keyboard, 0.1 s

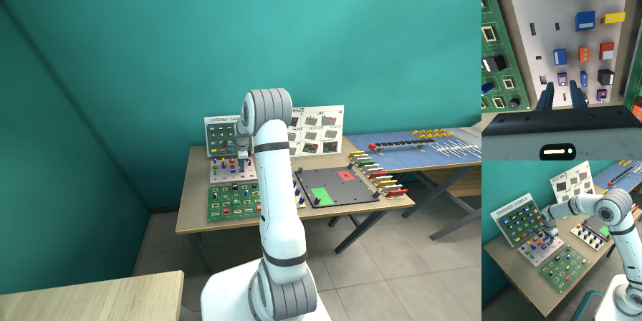R 6 608 639, 0 100 0, -11 0 99, 28. Camera 1470, 0 67 75, 100 0 0

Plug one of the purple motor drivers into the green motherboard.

-
